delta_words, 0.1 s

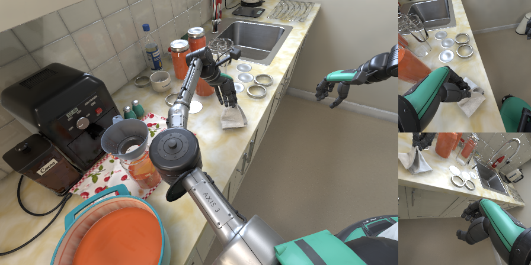R 408 471 520, 0 100 -1, -45 1 89, 33, tips 15 23 125, 21 70 126, 4 70 125, -13 71 122, -28 73 109. L 91 484 551, 32 86 -40, -34 -29 -89, 0, tips 16 -39 126, 22 -53 126, 3 -48 126, -13 -47 122, -28 -50 110. Camera 576, -6 76 65, 100 7 0

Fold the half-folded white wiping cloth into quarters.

R right 0 open 1t500500500i500501500m500500500r501500500l500500500 L right 5 down 8 away 12 ccw 5 tipleft 5t501479493i498512496m501505498r500500500l500500500
